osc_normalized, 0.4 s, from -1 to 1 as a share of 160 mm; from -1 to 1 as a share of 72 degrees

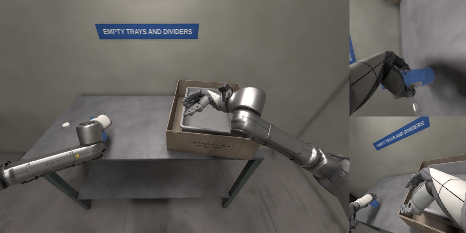R 589 -50 262, 2 82 -57, 100 -3 0, 54, tips 13 16 134, 25 86 135, 6 85 135, -11 86 131. L 657 397 75, 33 69 -65, -90 43 0, 49, tips 13 -16 134, 25 -82 136, 7 -82 135, -12 -80 131. Camera 140 0 605, 75 -1 -66, -1 -100 0

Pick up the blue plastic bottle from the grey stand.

[0.000, 0.000, 0.000, 0.000, 0.000, 0.000, -0.04, 0.000, 0.000, 0.000, 0.000, 0.000, 0.000, 0.000, 0.000, 0.000, 0.000, 0.000, 0.000, -0.026, -0.043, 0.052, 0.000, 0.000, 0.000, -0.34, -0.008, 0.066, 0.001, 0.000, -0.081, 0.000, 0.000, -0.085, 0.001, 0.000, -0.085, 0.000]
